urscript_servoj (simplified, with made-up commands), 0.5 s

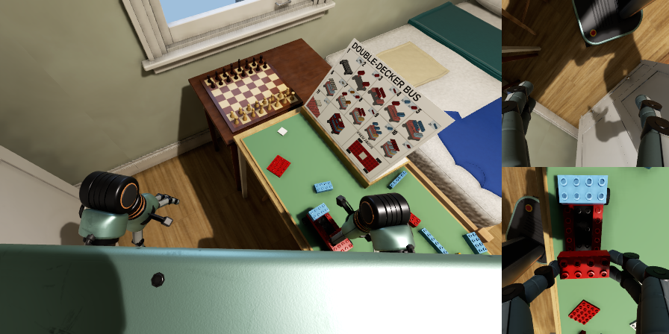R joints -30 12 130 10 -99 64, 254 -273 125, 1 0 -100, 56 -83 1, 57, tips 0 -39 145, 12 35 147, -12 35 147. L joints -26 12 141 11 -114 -11, 253 254 198, 0 1 -100, -93 36 0, 126, tips 0 75 145, 12 -74 147, -12 -74 147. Torso joints 835. Base. Camera 108 -4 817, 46 1 -89, 2 -100 0
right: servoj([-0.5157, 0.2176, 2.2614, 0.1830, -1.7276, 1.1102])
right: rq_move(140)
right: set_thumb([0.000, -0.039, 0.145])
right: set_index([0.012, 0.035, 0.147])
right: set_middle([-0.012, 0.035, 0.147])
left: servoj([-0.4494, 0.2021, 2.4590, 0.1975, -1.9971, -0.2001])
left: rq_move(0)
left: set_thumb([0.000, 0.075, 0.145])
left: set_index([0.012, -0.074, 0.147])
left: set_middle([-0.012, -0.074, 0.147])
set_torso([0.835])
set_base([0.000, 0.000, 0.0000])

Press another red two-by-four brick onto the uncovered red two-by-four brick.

right: servoj([-0.5167, 0.2223, 2.2623, 0.1873, -1.7249, 1.1134])
right: rq_move(170)
right: set_thumb([0.000, -0.006, 0.135])
right: set_index([0.012, 0.009, 0.140])
right: set_middle([-0.012, 0.008, 0.140])
left: servoj([-0.4502, 0.1958, 2.4615, 0.1910, -1.9983, -0.2048])
set_base([-0.020, -0.005, -0.0493])
